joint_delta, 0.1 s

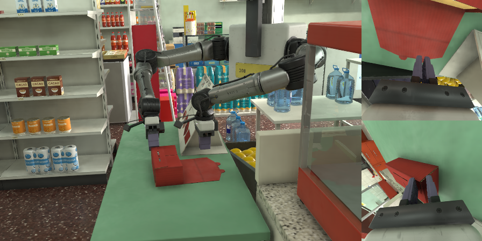R joints 85 35 -112 90 77 -21 100, 620 -105 929, 42 55 -72, -44 -58 -69, 22. L joints 89 23 -109 94 87 -71 35, 523 69 943, 1 1 -100, -61 -79 -1, 5. Torso joints 380. Base. Camera 1432 853 1412, -68 -67 -29, -70 72 -4

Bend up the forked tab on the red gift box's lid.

R503499498500503491501499 L500559469612461523560496 T495 B500500500
